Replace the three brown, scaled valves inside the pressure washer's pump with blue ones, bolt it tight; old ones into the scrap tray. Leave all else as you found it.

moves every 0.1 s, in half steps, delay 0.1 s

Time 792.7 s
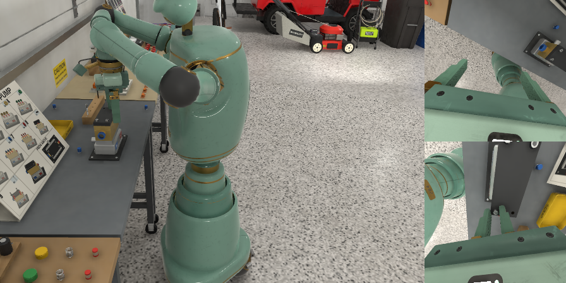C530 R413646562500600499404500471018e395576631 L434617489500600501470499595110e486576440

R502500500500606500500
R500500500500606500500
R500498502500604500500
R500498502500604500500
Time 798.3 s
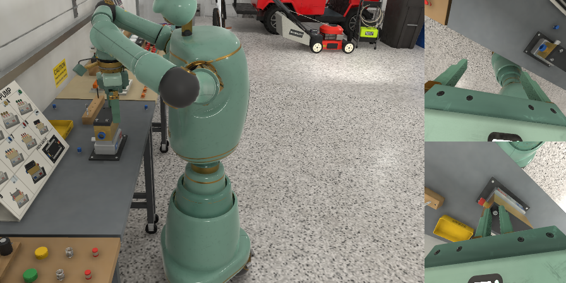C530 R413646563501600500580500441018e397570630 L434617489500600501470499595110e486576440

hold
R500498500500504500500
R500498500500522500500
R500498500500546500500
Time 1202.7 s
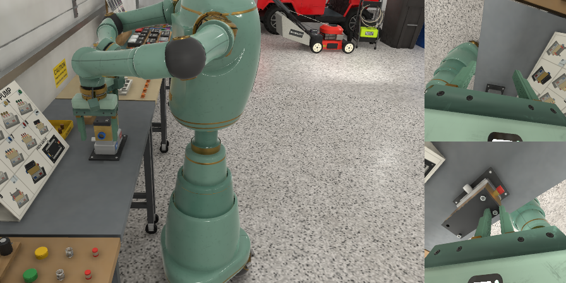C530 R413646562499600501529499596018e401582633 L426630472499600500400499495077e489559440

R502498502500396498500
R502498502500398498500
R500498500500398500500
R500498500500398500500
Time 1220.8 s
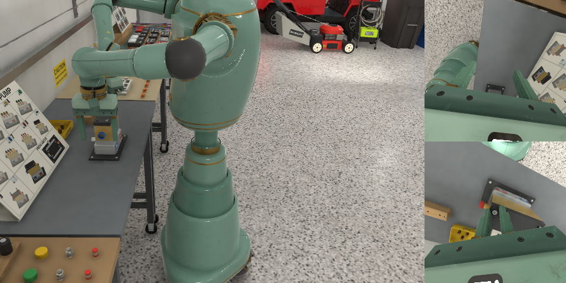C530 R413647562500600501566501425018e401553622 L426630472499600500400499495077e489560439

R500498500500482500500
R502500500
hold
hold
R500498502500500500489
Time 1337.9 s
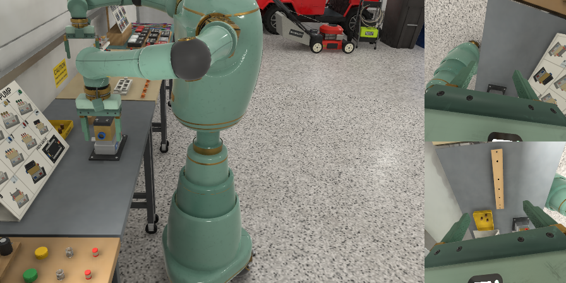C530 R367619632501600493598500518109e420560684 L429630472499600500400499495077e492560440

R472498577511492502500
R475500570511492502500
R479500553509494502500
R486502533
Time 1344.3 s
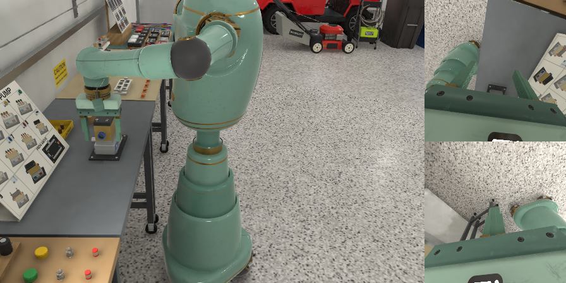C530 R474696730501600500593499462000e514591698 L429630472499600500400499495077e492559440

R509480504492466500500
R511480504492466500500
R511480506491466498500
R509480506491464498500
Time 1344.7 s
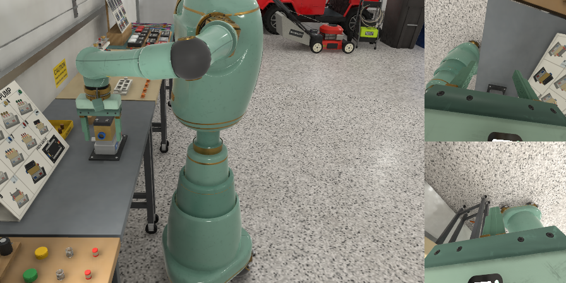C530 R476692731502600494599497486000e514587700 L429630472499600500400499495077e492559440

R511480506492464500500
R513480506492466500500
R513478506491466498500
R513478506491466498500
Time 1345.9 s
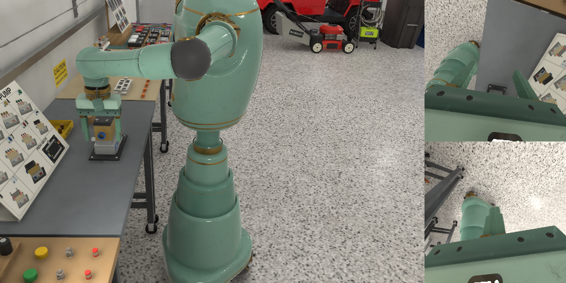C530 R485679735516597483577498563000e508575705 L429630472499600500400499495077e492560440

R517478505495466493500
R515478505496466491500e489480506
R518478507498466488500e487480507
R518478507498466488500e485476507
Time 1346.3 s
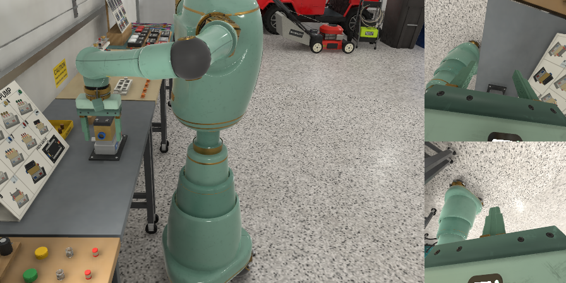C530 R488674736526595485558497581000e506570706 L429630472499600500400499495077e492559440

R516476507498466488500e487474505
R516476509498466488500
R516478509498466488500
R514478510496466489500
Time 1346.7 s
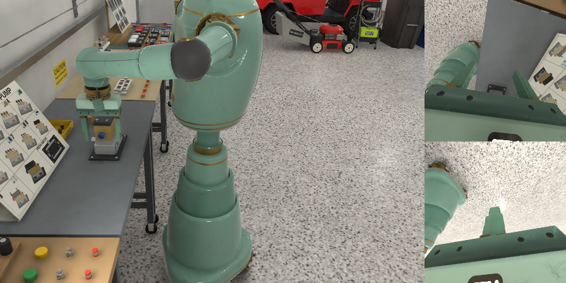C530 R492669738537592492534494594000e503565707 L429630472499600500400499495077e492560440

R514478510496466489500
R514478510498468488500
R516478509498466488500
R516478509498466490500
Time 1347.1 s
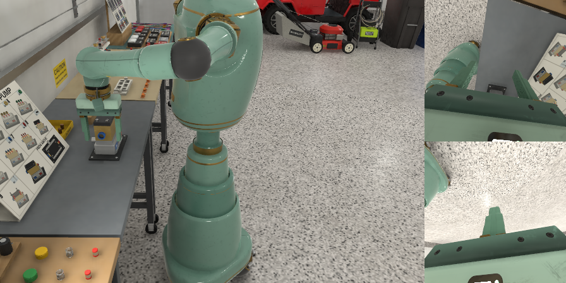C530 R495664740546589501509495599000e500559708 L429630472499600500400499495077e492560440

R516476509498466490500e500478498
R514476512498466488500e500480498
R514478510498468488500
R512480508498470490500
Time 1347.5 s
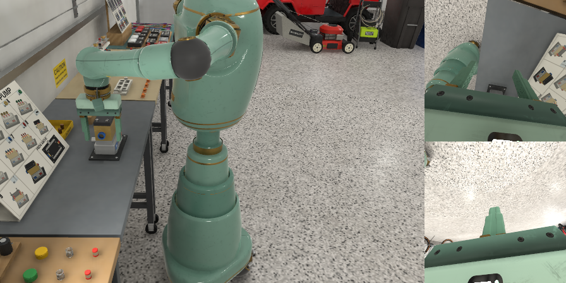C530 R498659742552585512482497598000e499554707 L429630472499600500400499495077e492560440

R507484507499478492500
R507490505499486494500
hold
hold
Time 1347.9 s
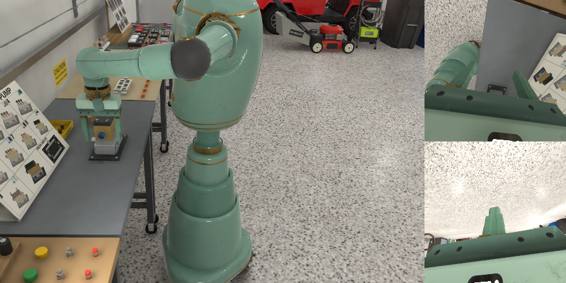C530 R500656744554582519467499594000e498550707 L429630472499600500400499495077e491560440

hold
R490490502498496500500
R478478502498492500500
R462460501498486502500
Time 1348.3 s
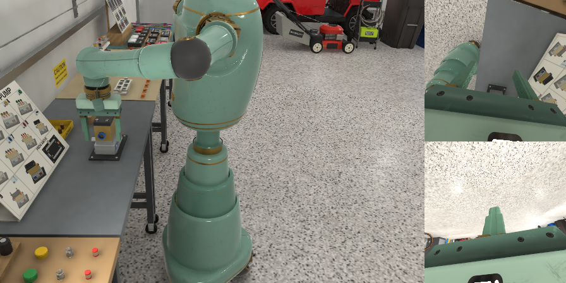C530 R498655744553582520465500594000e498549707 L429630472499600500400499495077e492559440

R445444502498480502500
R436436506498476500500e498462490
R432436507496474501500e498466490
R428436507496474503500e494466489
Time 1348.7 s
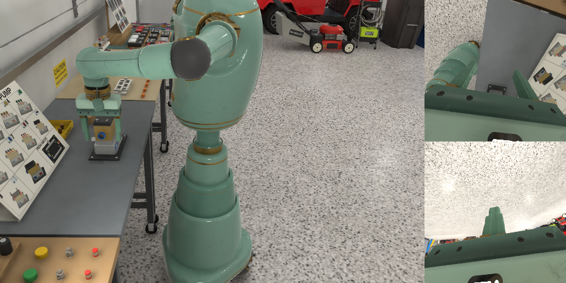C530 R486642745548583526451501587000e497542705 L429630472499600500400499495077e492559440

R428434507496474503500e490468490
R428434506496474501500e490470490
R430434505496474503500e490472492
R429436501496474503500e490474492
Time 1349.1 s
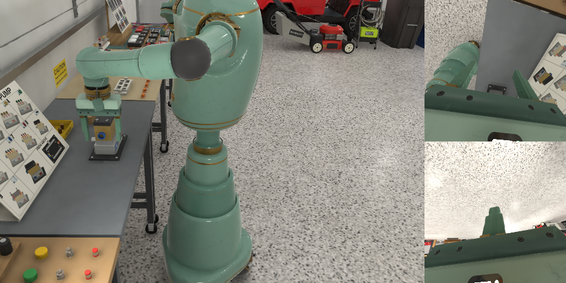C530 R470628746541585533434502575000e496535703 L429630472499600500400499495077e491559440

R426438496496476503500e486478492
R424444488496476501500e482482493
R425448480498474500500
R427454467498476502500
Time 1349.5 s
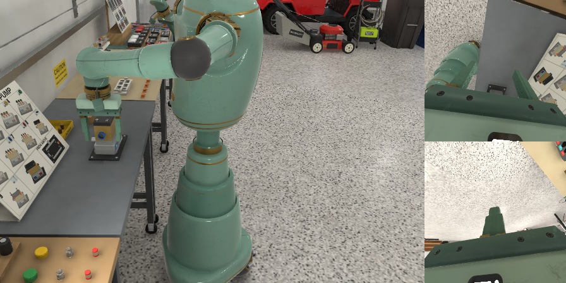C530 R454615745533586538421503562000e493529701 L429630472499600500400499495077e491559440

R427460459496476503500
R428462453496476503500
R427464449496478503500e478494500
R426464445496478503500e476498501
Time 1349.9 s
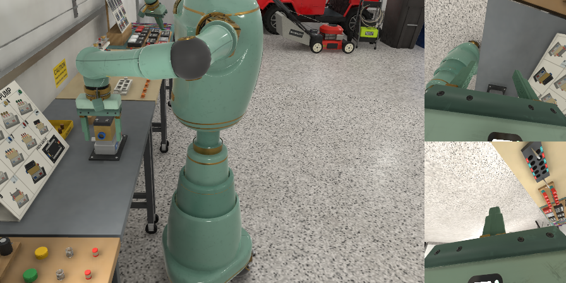C530 R437606735524588542411502546000e488525700 L429630472499600500400499495077e491559440

R426466445496476503500e471496499
R428466444496476503500e467496498
R426466445496476503500e461498499
R427466447496476501500e457498500
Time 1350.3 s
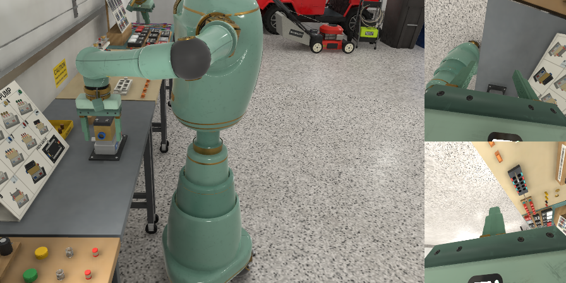C530 R421598723515589543404502529000e482524699 L429630472499600500400499495077e491559440

R427464449496476503500e457498498
R427464447496476503500e455500496
R427464447496476503500
R427466449496478503500
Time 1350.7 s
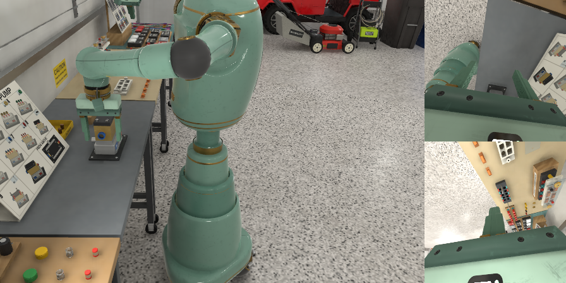C530 R405590711506590543401501511000e472524699 L429630472499600500400499495077e491559440

R432472454496480503500
R451478465498484502500
R470484479498490502500
R486492490498494502500
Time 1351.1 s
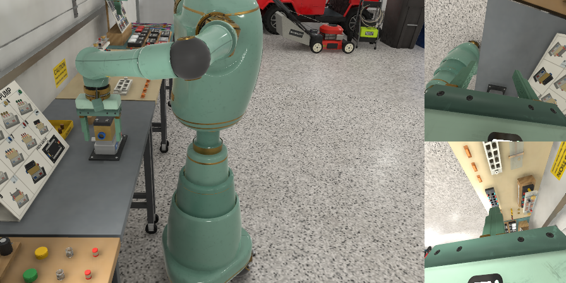C530 R392584702499591542400500498000e462522696 L429630472499600500400499495077e491559440

hold
hold
hold
hold
R502500502498502500500
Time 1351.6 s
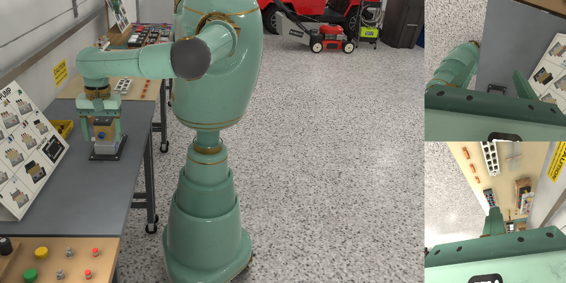C530 R391584701498591541400500496000e461522696 L429630472499600500400499495077e491559440

R502504502497508505500
R501510504493516507500
R501518504488524510500
R500526502483532516500
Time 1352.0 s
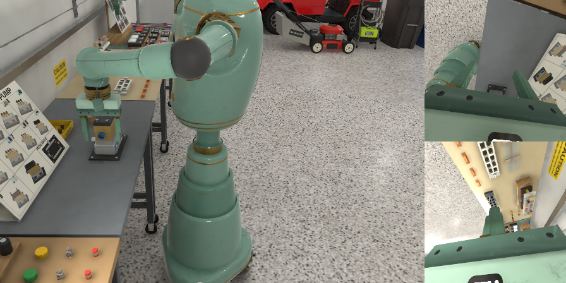C530 R391585701498593538400496505000e461524697 L429630472499600500400499495077e491559440

R498530500479538518500
R497536496475546517500
R494542489471552518500
R486548480466558517500
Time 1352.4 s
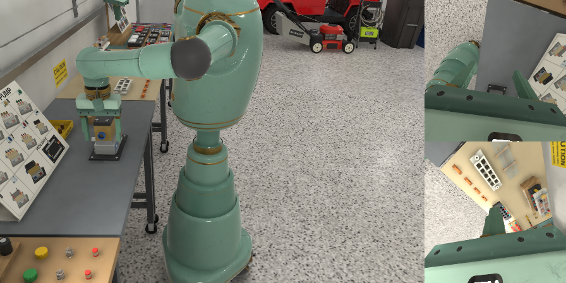C530 R390593701495597522408487538000e463533702 L429630472499600500400499495077e492559440

R480552471464562515500
R474552458461566511500
R467550445457568508500e482574514
R459548432456568502500e473580507
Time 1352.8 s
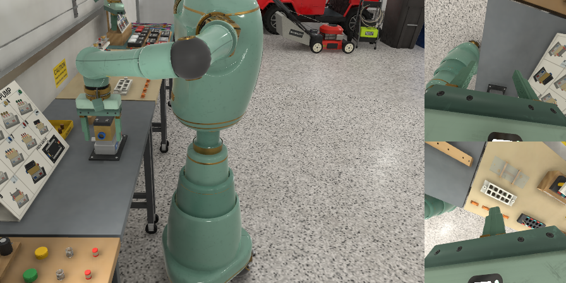C530 R385604693490599497438496579000e462546707 L429630472499600500400499495077e492559440

R451542416455568496500e461576499
R447536402453568490500
R444522388455566486500e446564484
R442510379455562480500e436554473
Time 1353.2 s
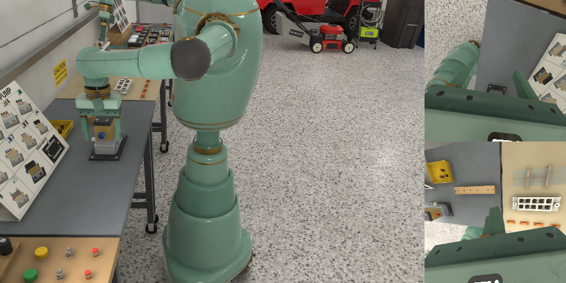C530 R374613674485594469486529595000e454563707 L429630472499600500400499495077e492560440

R441496371457558476500e430542464
R444488366462554471500e427532457
R452484367467552464500e426522451
R458482374474550460500e426512445
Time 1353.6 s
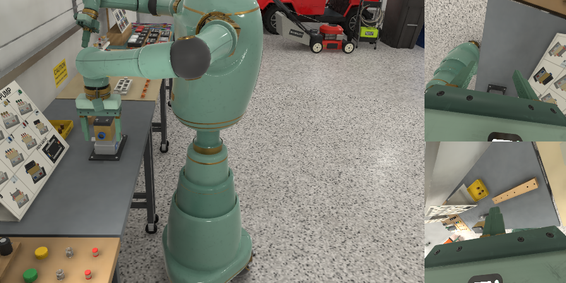C530 R361612645487584448534553578000e439573699 L429630472499600500400499495077e491559440

R466484382482548457500e430504440
R471486389487546454500e433496437
R475488399493544454500e439490436
R479486408498542458500e448484439
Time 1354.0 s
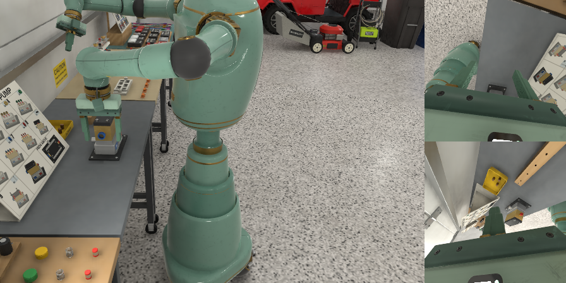C530 R354609620495581441574542552000e423575686 L429630472499600500400499495077e491559440

R484482415501540461500e456478441
R488482425504538467500e461476444
R490480435507534472500e468474447
R491480443508530476500e475474452
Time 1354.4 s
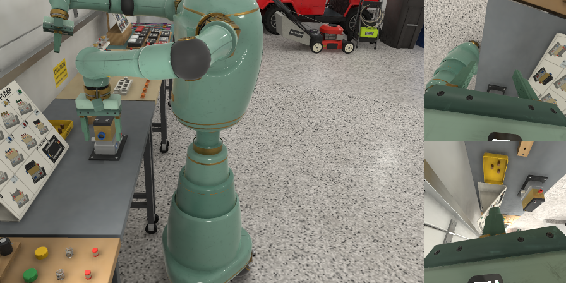C530 R350606602501582443595517527000e412570672 L429630472499600500400499495077e491560440

R493480452506526480500e480476457
R497484462505522485500e486480468
R497486472504518489500e489482476
R498490480503512493500
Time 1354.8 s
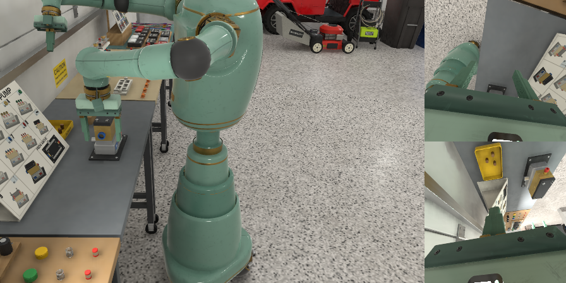C530 R349602592503585447600502509000e407565662 L429630472499600500400499495077e491560440

R500492488502506498500
hold
R500500500500502500500
R500500502
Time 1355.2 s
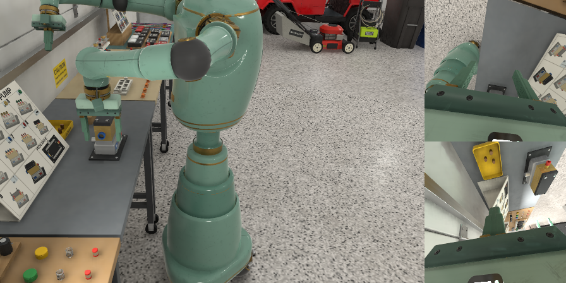C530 R348601589502585448600500504000e406563660 L429630472499600500400499495077e492560440

hold
hold
hold
L507500497500506500533
L517502493500512500500
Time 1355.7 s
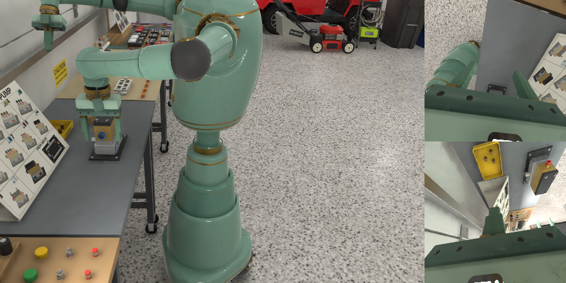C530 R348601590502585448600500503000e406563660 L429630472499600500400499495077e492560440

L528502489500520500500
L538504485500528500500
L544504484500532500500
L545504481500534500500
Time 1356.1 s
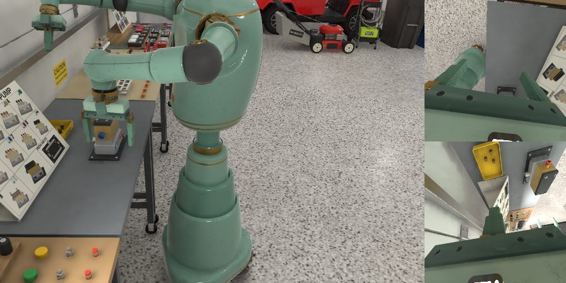C530 R348601590502585448600500504000e406563660 L436631469499600500401499513110e498561438

L547502481500536500500
L547502481500536500500
L547502481500534498500
L547504481500534498500
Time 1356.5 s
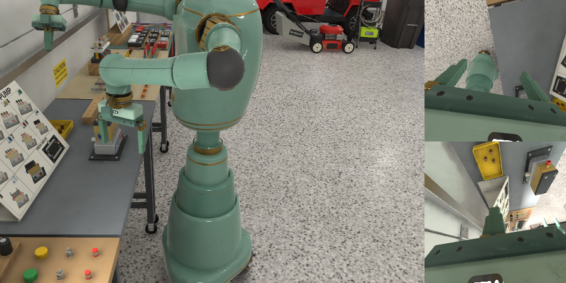C530 R348601590502585448600500504000e406563660 L446632465499600501408498539110e510563437

L547504479500536500500
L547504479500536500500
L545504479498534498500
L545506479498534498500
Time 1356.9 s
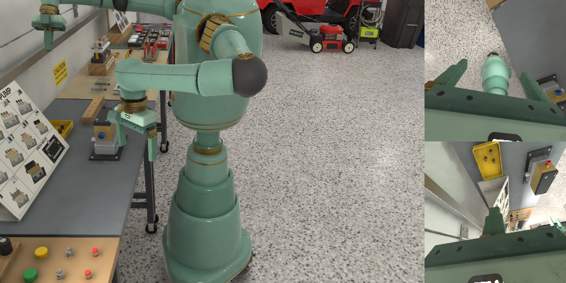C530 R348601590502585448600500504000e406563660 L456633460499600501422498563110e523567438

L545506479500534500500
L545506481500536500500
L546510485500536498500
L544512486500534498500
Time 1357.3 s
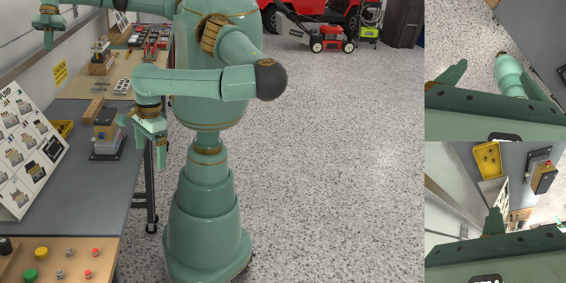C530 R348601590502585448600500504000e406563660 L466634455499600501442499581110e535571442

L535512489500526500500
L525510493500520500500e522484508
Re500498498 L523508494498516498500e513458504
Re500502498 L521508494498516498500e504440501
